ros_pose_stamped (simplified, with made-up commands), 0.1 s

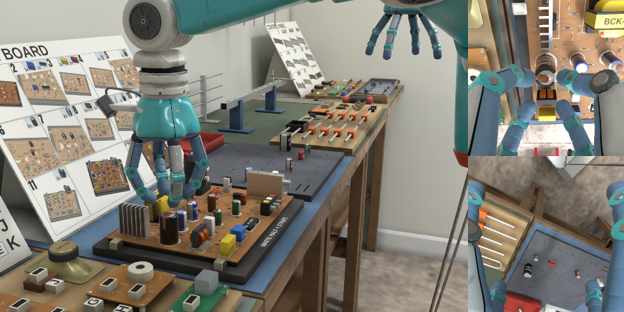R 286 49 210, 0 0 -100, 0 100 0, 126, tips 0 -73 123, 72 0 123, 0 72 123, -72 0 123. L 318 682 69, 0 -1 -100, 88 -47 0, 31, tips 0 22 123, 22 0 123, 0 -22 123, -22 0 123. Base. Camera -154 1114 296, 62 -74 -27, -77 -64 0
right_pose: {position: {x: 0.2858, y: 0.0492, z: 0.2104}, orientation: {x: 0.000, y: -1.000, z: 0.000, w: 0.001}}
right_gripper: {position: 0.1261}
right_thumb: {thumb_x: 0.0000, thumb_y: -0.0725, thumb_z: 0.1232}
right_index: {index_x: 0.0724, index_y: 0.0000, index_z: 0.1233}
right_middle: {middle_x: 0.0000, middle_y: 0.0724, middle_z: 0.1233}
right_ring: {ring_x: -0.0724, ring_y: 0.0000, ring_z: 0.1233}
left_pose: {position: {x: 0.3184, y: 0.6822, z: 0.0695}, orientation: {x: 0.858, y: 0.513, z: -0.003, w: 0.002}}
left_gripper: {position: 0.0314}
left_thumb: {thumb_x: 0.0000, thumb_y: 0.0223, thumb_z: 0.1233}
left_index: {index_x: 0.0220, index_y: 0.0000, index_z: 0.1228}
left_middle: {middle_x: 0.0000, middle_y: -0.0224, middle_z: 0.1232}
left_ring: {ring_x: -0.0225, ring_y: 0.0000, ring_z: 0.1230}
base: {forward: 0.0000, left: 0.0000, turn_left: 0.000}

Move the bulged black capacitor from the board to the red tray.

right_pose: {position: {x: 0.2857, y: 0.0492, z: 0.2104}, orientation: {x: 0.000, y: -1.000, z: 0.000, w: 0.000}}
left_pose: {position: {x: 0.3190, y: 0.6823, z: 0.0597}, orientation: {x: 0.858, y: 0.514, z: -0.002, w: 0.000}}
left_gripper: {position: 0.0320}
left_thumb: {thumb_x: 0.0000, thumb_y: 0.0233, thumb_z: 0.1228}
left_index: {index_x: 0.0219, index_y: 0.0000, index_z: 0.1230}
left_middle: {middle_x: 0.0000, middle_y: -0.0230, middle_z: 0.1234}
left_ring: {ring_x: -0.0231, ring_y: 0.0000, ring_z: 0.1233}
